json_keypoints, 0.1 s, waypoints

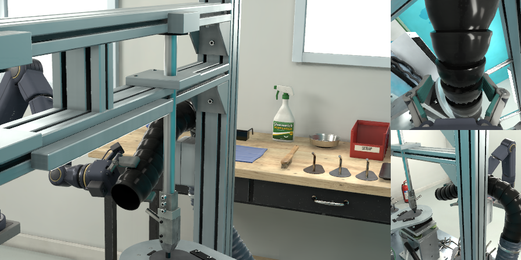R 643 -91 1225, 99 -9 11, -14 -48 87, 96. Camera 1202 -1295 1660, -34 91 -23, 94 35 2
{"arm": {"points": [523.8, -80.5, 1211.4, 650.7, -63.7, 1174.4, 634.4, -119.0, 1275.0]}}

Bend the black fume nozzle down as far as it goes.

{"arm": {"points": [523.4, -79.1, 1210.2, 650.3, -62.0, 1173.0, 634.2, -117.2, 1273.8]}}
